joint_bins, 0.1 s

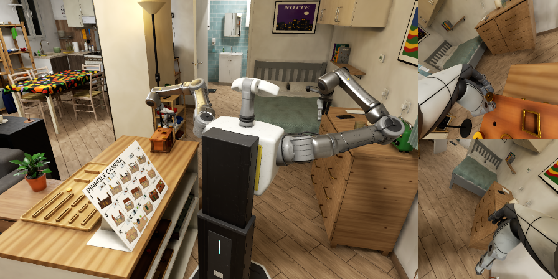R joints 76 71 -31 111 -102 102 -129, 546 -238 327, 0 0 -100, 100 0 0, 104, tips 9 -10 133, 25 112 135, 7 113 135, -11 113 131. L joints 97 51 120 72 -80 -100 -126, 416 697 119, 1 0 -100, -90 45 -1, 20, tips 16 -33 134, 26 -68 136, 8 -70 136, -11 -46 60. Torso joints 695. Base. Camera -930 -368 808, 79 44 -42, 49 -87 0

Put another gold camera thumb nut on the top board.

128 128 128 128 128 128 128 255 128 128 128 128 128 128 128 128 128 128 128 128 134 121 126 147 136 148 150 64 128 129 128 128 126 128 128 127 128 128 128 128 128 128 128 128
